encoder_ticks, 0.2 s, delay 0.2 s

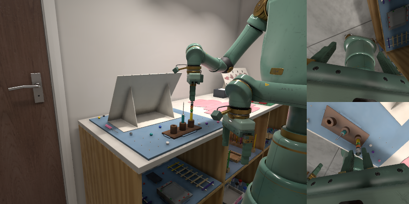R joints 23 27 -33 105 165 134 -2, 389 -208 966, 0 0 -100, -17 -99 0, 22. L joints 5 0 -27 91 40 -115 65, 334 99 848, 0 0 -100, 0 -100 0, 110. Torso joints 495. Base. Camera 657 617 1142, -9 -97 -23, -100 10 0
2305,2356,1667,3243,3926,3577,2023,22,2108,2052,1741,3081,2503,740,2790,110,495,0,0,2048

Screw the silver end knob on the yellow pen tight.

2303,2359,1665,3248,3929,3571,1706,22,2108,2052,1741,3081,2503,740,2790,110,495,0,0,2048
